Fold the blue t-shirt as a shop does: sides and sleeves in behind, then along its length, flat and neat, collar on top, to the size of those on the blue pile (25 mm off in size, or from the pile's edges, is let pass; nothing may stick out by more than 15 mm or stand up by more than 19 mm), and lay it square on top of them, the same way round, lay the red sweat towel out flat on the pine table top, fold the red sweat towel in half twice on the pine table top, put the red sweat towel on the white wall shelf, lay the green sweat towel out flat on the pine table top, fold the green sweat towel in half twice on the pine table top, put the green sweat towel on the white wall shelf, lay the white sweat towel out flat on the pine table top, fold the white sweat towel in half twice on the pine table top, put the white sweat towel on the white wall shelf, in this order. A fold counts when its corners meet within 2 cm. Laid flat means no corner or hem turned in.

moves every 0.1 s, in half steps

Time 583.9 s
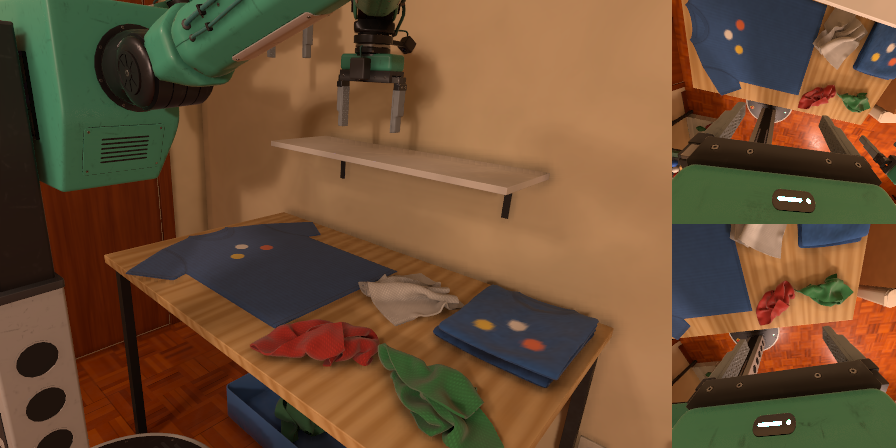C518 R510526464499600500577501436110e502467372 L465492538501600500576500436110e390466585

R496498498 L496498500
B500505499
B500516496
B500531492
B501544490
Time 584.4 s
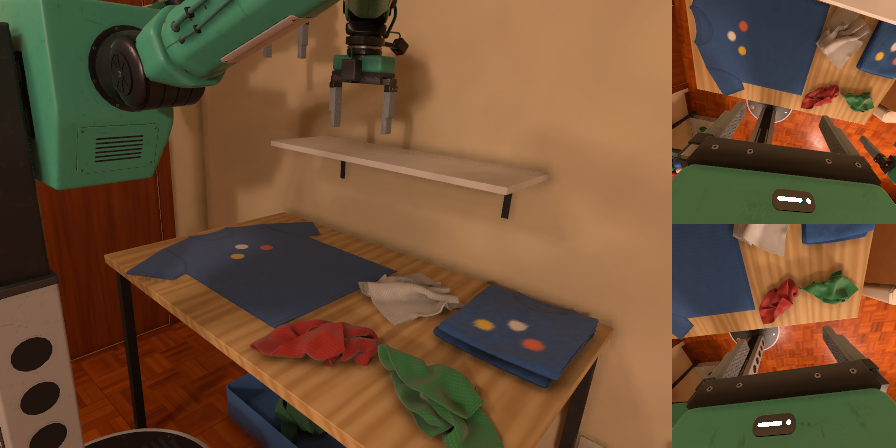C518 R504527467498600500576502435110e496466375 L461492541500600501575500434110e386466589

R485492509 B501553488
B501556487
B501555487
B501548488
B501536491
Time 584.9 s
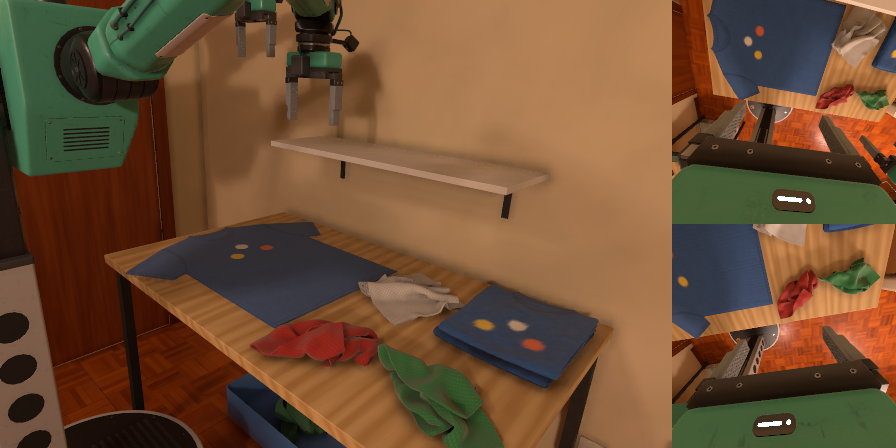C518 R482526482499600500573501431110e470467388 L442492557501600500572499431110e371466607

B500522495
hold
hold
hold
hold
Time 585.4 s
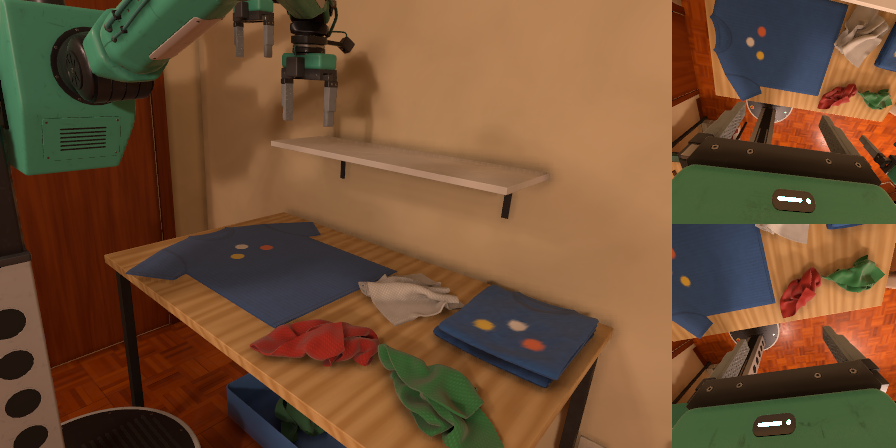C518 R481526482499600500572501431110e466467390 L441492557500600500572500430110e368466610

hold
hold
hold
hold
hold
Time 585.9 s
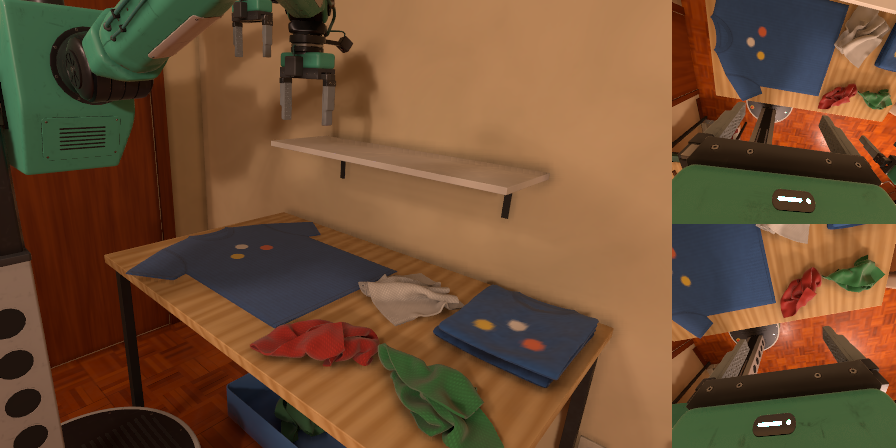C518 R480526483499600500572501431110e466467390 L440492558500600500572500431110e368466610

hold
R498500499 L495498502
R505506498502498501500
R513514495504494502500e503520493
R523524493505492502500e505530489
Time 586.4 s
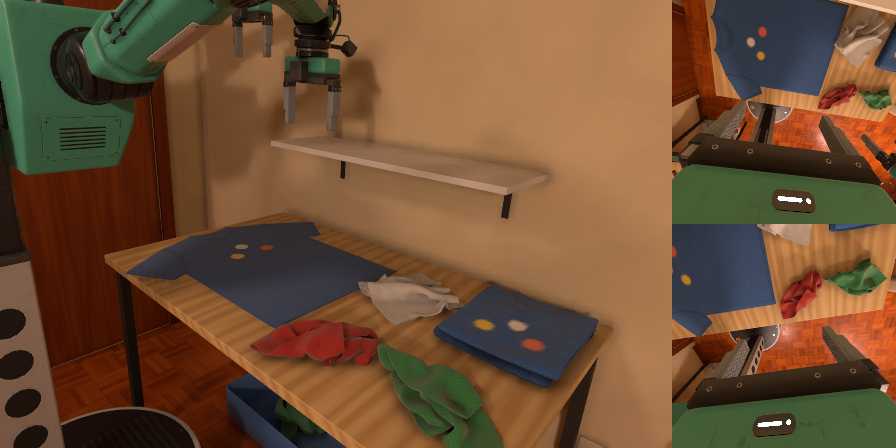C518 R483529482498600502574503433110e466469389 L440492559500600500572500431110e368466610

R531534489508490501500e506542487
R533546488510488502500
R534554491510484502500
R535566495508480501500e515570496
R531576503508476501500e519580502
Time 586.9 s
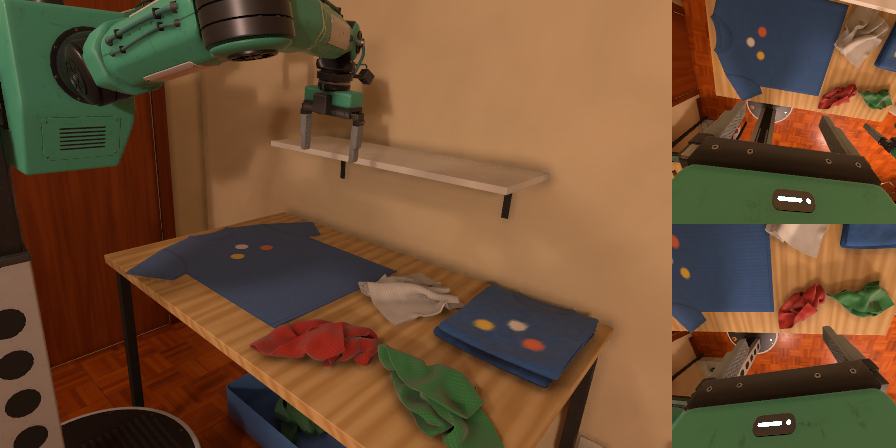C518 R493544480494599510583511446110e468484385 L440492558500600500572500431110e368466610

R531588509508472501500e523592508
R525596517508468501500e527592518
R516602529506462501500e528596525
R507606538505458498500e530594537
R503606549503454497500e531590549
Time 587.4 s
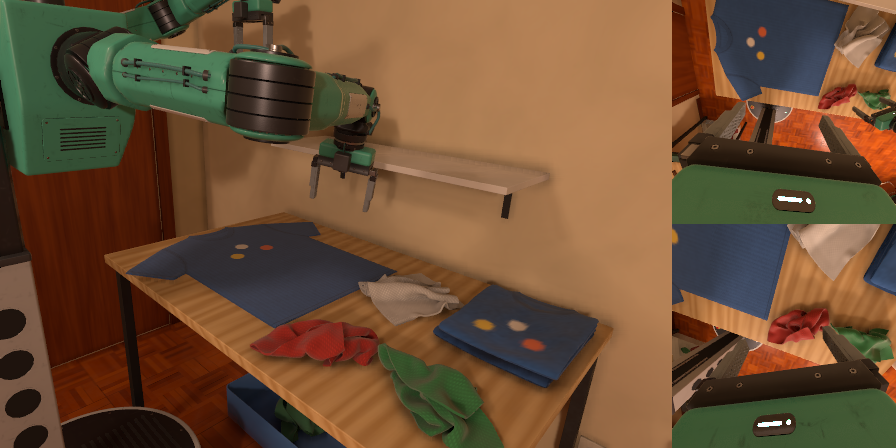C518 R498572488488598514597515479110e474508391 L440492558500600500572500430110e368466610

R494602559502450495500e534578558
R488600562501446492500e533566565
R485590565501446492500e531556568
R482580566500446491500e531548575
R482572562498446488500e528540576
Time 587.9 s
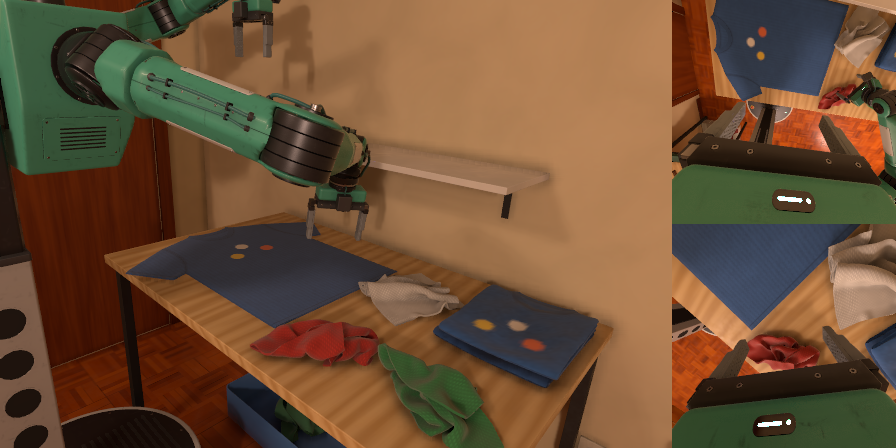C518 R495597505489599508595509529110e483525408 L440492559500600500572500431110e368466610

R482562557497448488500e524532574
R483552554497452488500e523520571
R486540546497458488500e520514565
R490532537496464489500e515512555
R492524529495470491500e512508547
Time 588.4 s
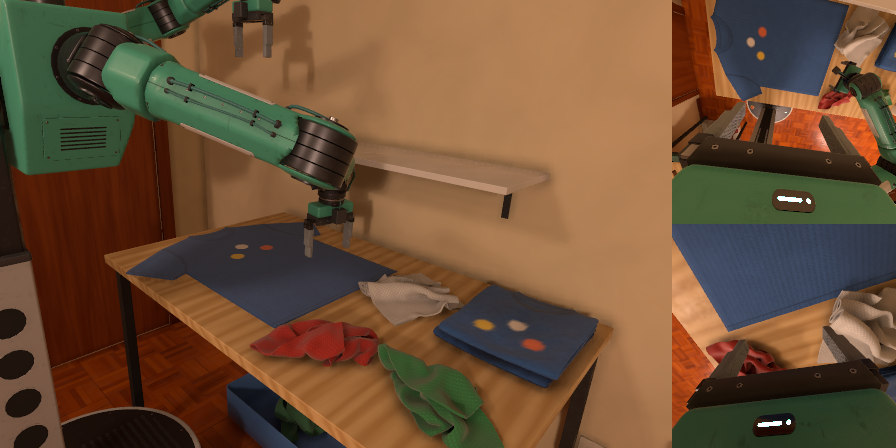C518 R492610518497600501576502565110e489530425 L440492559500600500572500431110e368466610

R494516524497476492500e509504539
R495508515498484495500e505502524
R495504507499492497500e503502514
R496500500
hold
hold
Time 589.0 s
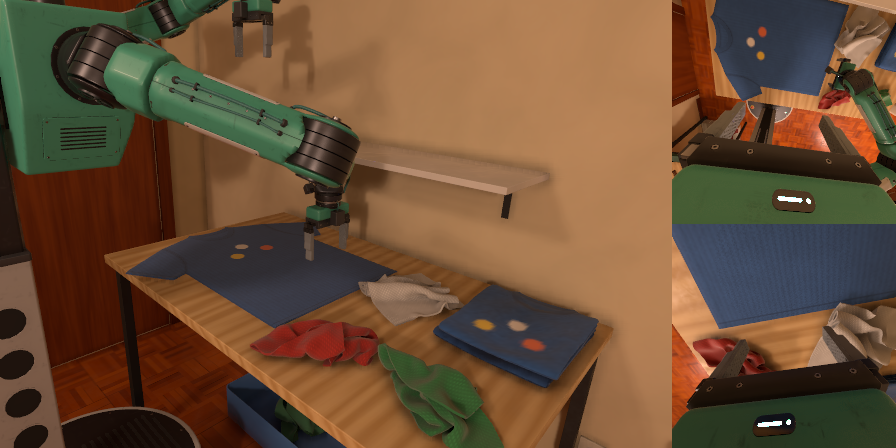C518 R492613521500600500569500572110e490531431 L440492558500600500572500431110e368466610

hold
hold
hold
R496496500
hold
R496496500
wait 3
L496498498498500499500
L495502496495498498500
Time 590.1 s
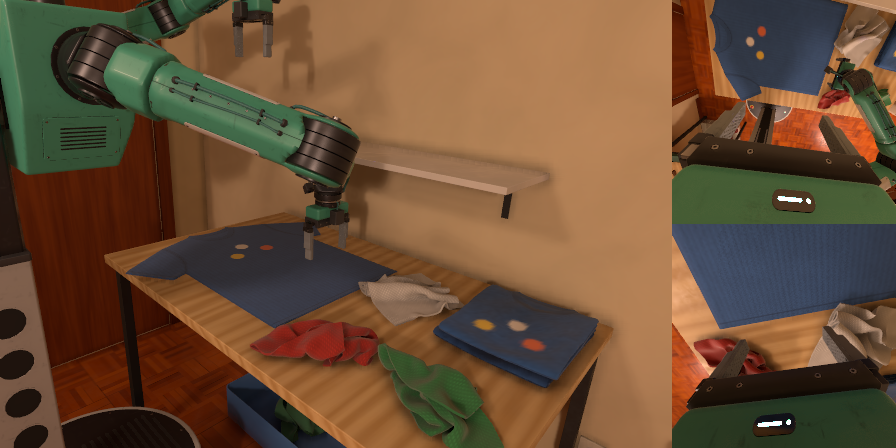C518 R491612521500600500569500572110e490531431 L440492558501600499572499431110e368466610

L495506491490498498500e498508505
L497508488486498498500e494508508
L497508481477494497500e492514514
L497510477470492498500e489520519
L497510472466490498500e486524522
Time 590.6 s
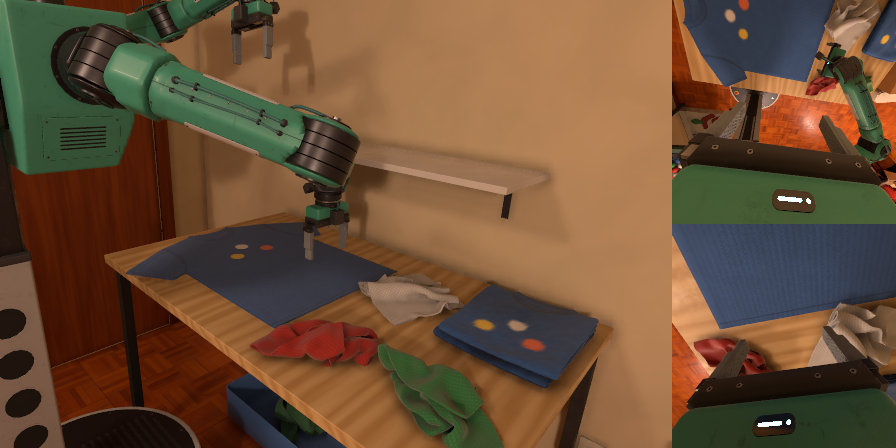C518 R491612521500600500569500572110e490531431 L440495553503598479575484436110e365469614

L497508468460488496500e483528525
L496504463453484497500e476532529
L498496464448480499500e474534530
L498486464445478500500e471536531
L501478468440474502500e466540533
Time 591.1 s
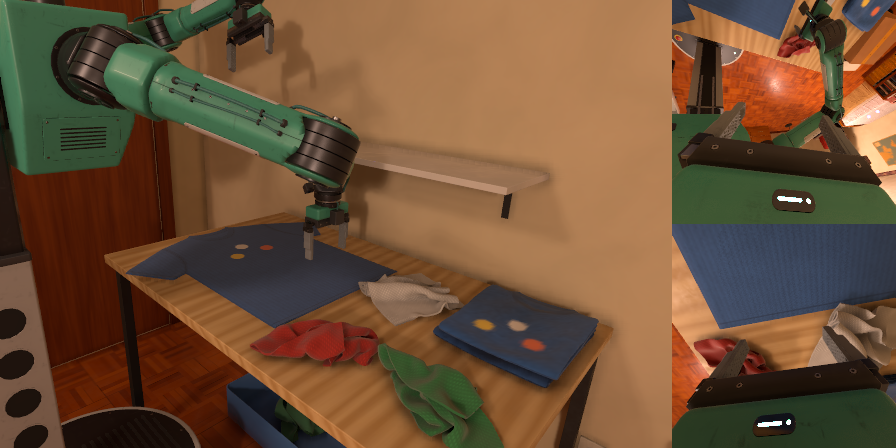C518 R491612521500600500569500572110e490531431 L441494544511578439584460464110e358476622

L504470476434468506500e463546534
L508460486431464509500e459548534
L513454501427460512500e455548533
L520450520425456517500e451554533
L525450542423452521500e448552530
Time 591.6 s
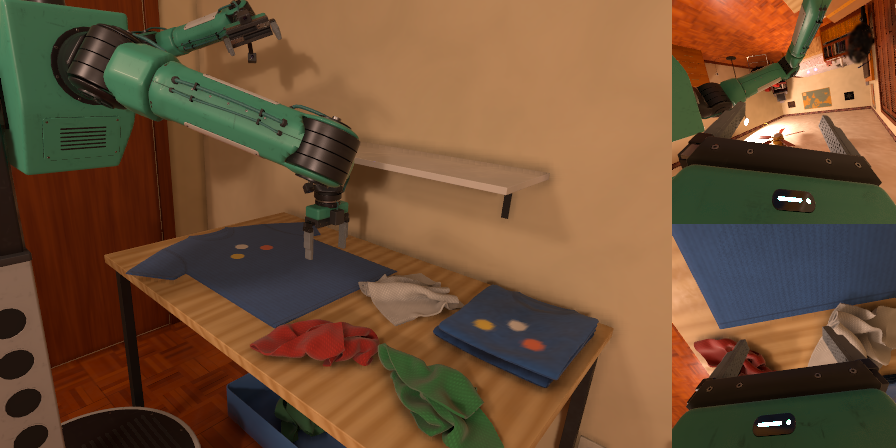C518 R491612521500600500569500572110e490531431 L445483544534529410591467524110e346488631

L529454563421448527500e442556529
L532468586419444530500e439554526
L533486608419444535500e436552522
L532510627420442539500e435554520
L526534640421440542500e435550515
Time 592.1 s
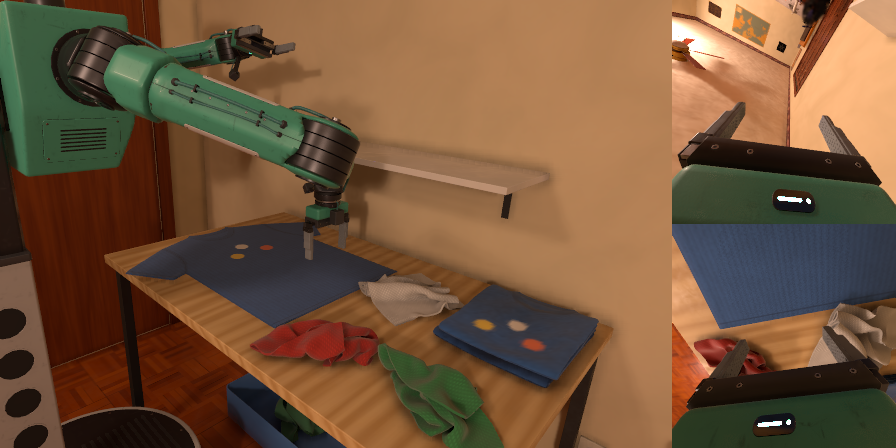C518 R491612521500600500569500572110e490531430 L455479572576486436564533569110e329501638

L512564647424440545500
L498596654426440550500
L481618649427440551500
L461644640430440555500e428540501
L437660619434442556500e434536497
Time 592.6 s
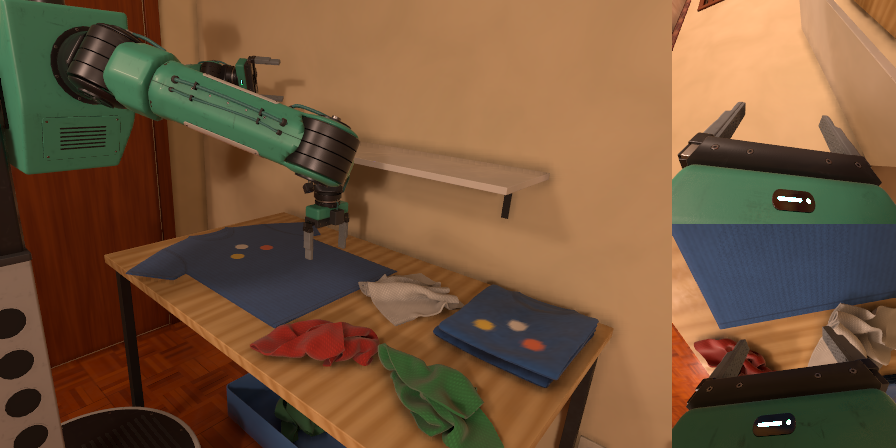C518 R491612521500600500569500572110e490531431 L452511612600507493496591541110e309512640

L417670601438442558500e434526495
L398670580444446558500e435520494
L379666556448450560500e439518491
L367658534452452560500e443514490
L361644514457456558500e450510489
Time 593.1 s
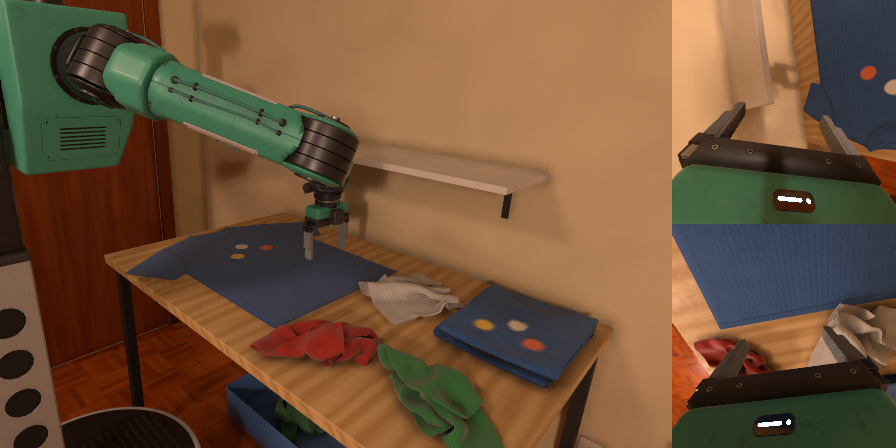C518 R491612521500600500569500572110e490531431 L421556629575562521441578478110e290518638

L356628496460460557500e453508488
L354608484464464556500e455506489
L358590475468470554500e459504489
L369572469473474547500e465502489
L379554467476476544500e472504490
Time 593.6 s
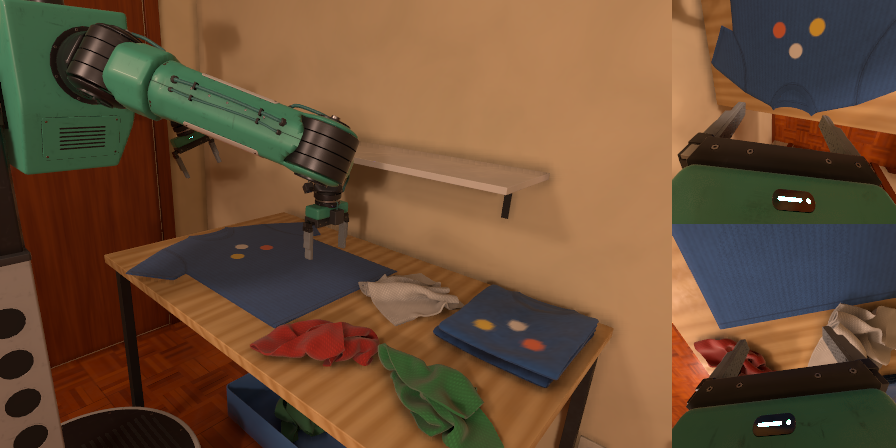C518 R491612521500600500569500572110e490531431 L383583624531594513427532440110e276520634

L393540466481480540500
L405528467483486534500
L422520473485490529500
L439512475488490523500
L460506482494494515500
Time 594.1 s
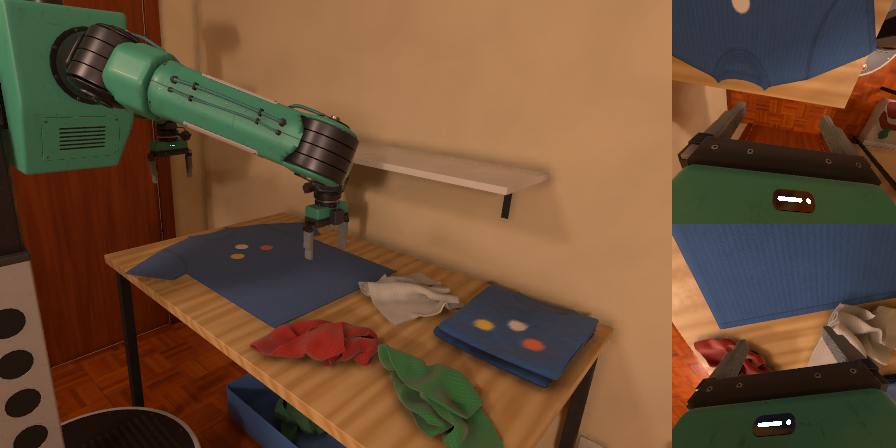C518 R491612521500600500569500572110e490531431 L361589617503600501430503428110e269519632

L476502490496498509500
L489500495
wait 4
L498498499
hold
hold
R498506504500500500460 L508510506500498500460
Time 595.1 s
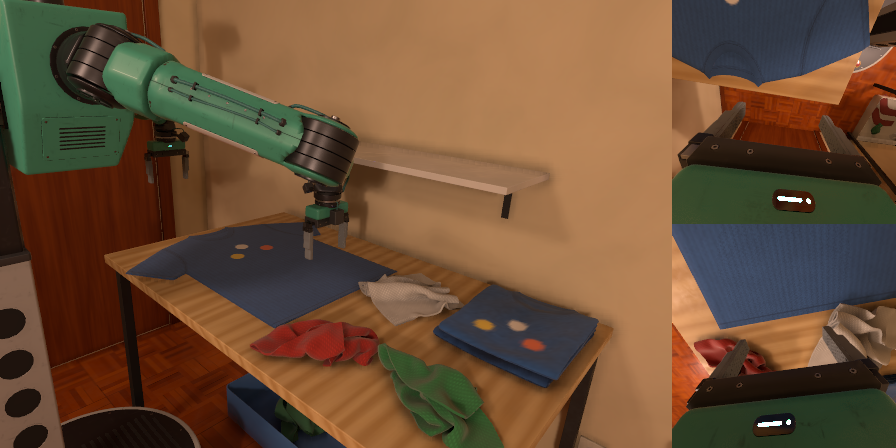C518 R491612521500600500569500572110e490531431 L359590616500600500431500428110e269519631

R500516509500500500460 L520524515500498500460
R502526516500500500460 L532542527500500500460
R506532520500500500470 L540554537502500501463
R509532524 L544556539
R513530525 L546554540
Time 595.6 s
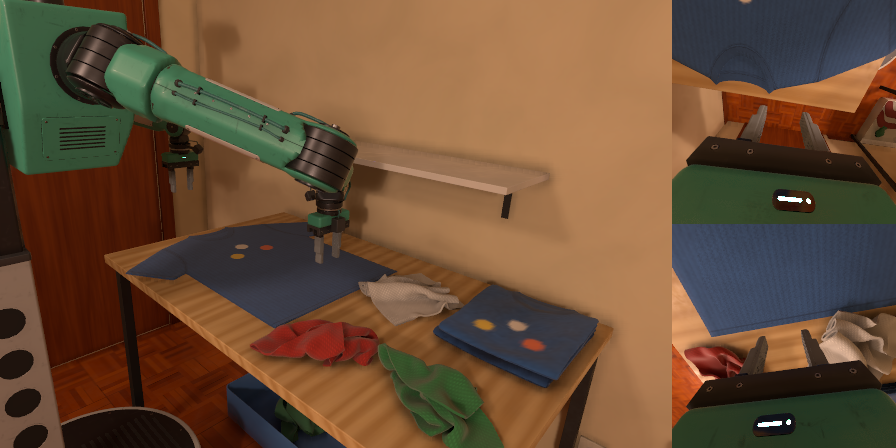C518 R493619526499600499569501572050e490535437 L369601624500600500431500427050e278526634

R515530526 L546552540
R518530528 L545550542
R522528529 L546550544
R524526530 L546550544
R526526531 L548548545
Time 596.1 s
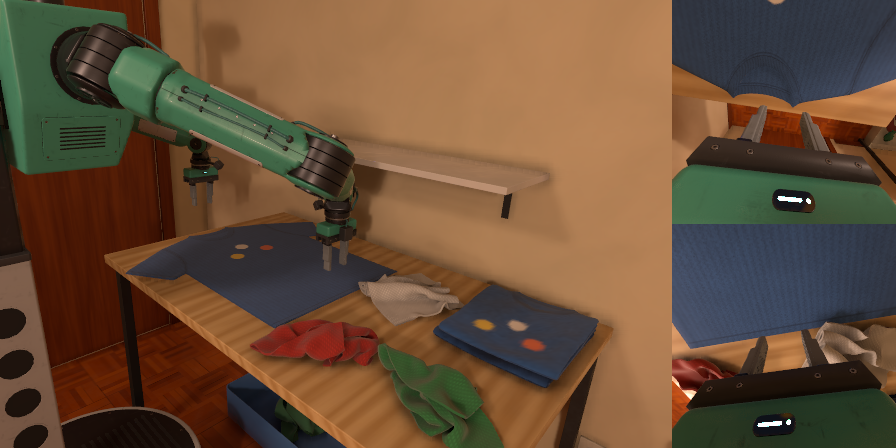C518 R498628534499600499569501572050e489540446 L382616636499600500431499427050e293534634

R528526530 L548546545
R529526532 L548546545
R529524532 L548544545e568522495
R533522534e494510554 L549542548e573520493
R535522535 L548540549
